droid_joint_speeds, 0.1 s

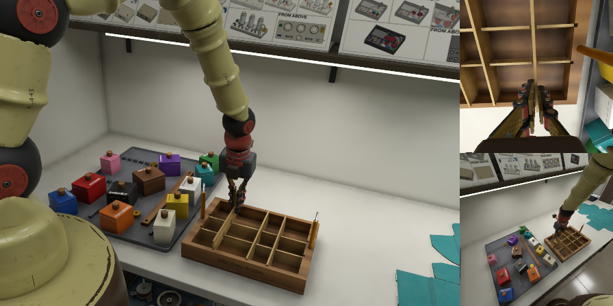R joints -2 20 41 90 10 22 147, 605 34 940, 13 7 -99, -43 90 0, 3. Torso joints 344. Base. Camera -55 -549 1545, 65 61 -45, 71 -70 6

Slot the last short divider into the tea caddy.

[0.00, 0.02, 0.01, -0.01, 0.01, -0.02, 0.00, 1.00, 0.000, 0.000, 0.000, 0.00]
